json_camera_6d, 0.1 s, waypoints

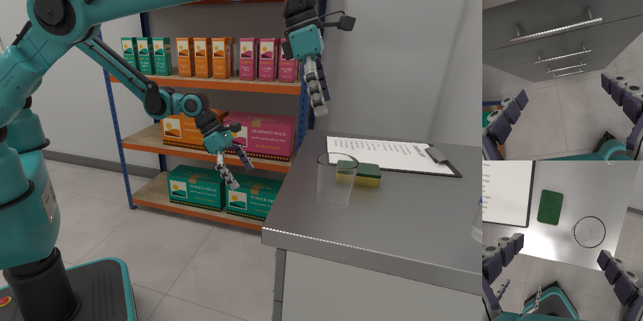R 174 -111 618, 33 90 29, -31 40 -86, 116. L 9 52 868, 54 83 16, -34 39 -86, 116. Camera 1206, 0 -91 -42
{"right": {"position": [0.174, -0.111, 0.618], "rotation": [0.892, -0.194, -0.408, -0.309, 0.397, -0.864], "gripper": 0.116}, "left": {"position": [0.009, 0.052, 0.868], "rotation": [0.772, -0.410, -0.487, -0.335, 0.388, -0.858], "gripper": 0.116}}

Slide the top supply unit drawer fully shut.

{"done": true}
